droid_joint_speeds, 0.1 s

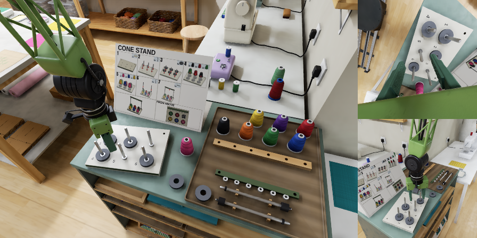R joints -13 45 124 1 11 -128, 698 147 148, 0 0 -100, 64 77 0, 61. Torso joints 855. Camera 435 -260 683, 60 34 -73, 44 -90 -6

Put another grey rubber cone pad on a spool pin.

[0.30, -0.01, 0.06, 0.01, -0.05, -0.31, 0.41, 0.000]
